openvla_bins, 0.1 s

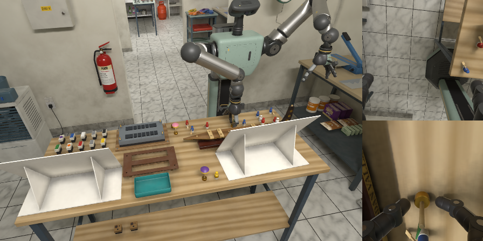R 311 16 1379, 4 81 58, -18 -57 80, 33, tips 0 -26 145, 23 98 133, 0 25 146, -23 103 129. L 768 -244 1302, 3 81 58, -98 14 -15, 126, tips 0 76 145, 23 -102 129, 0 -74 147, -23 -102 129. Base. Camera 850, -3 -81 -58

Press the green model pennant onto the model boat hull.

128 128 128 128 128 128 66 128 128 128 128 128 128 128 128 128 128 128 128 128 128 128 128 128 128 255 128 128 128 128 128 128 128 128 128 128 128 128 128 128 128
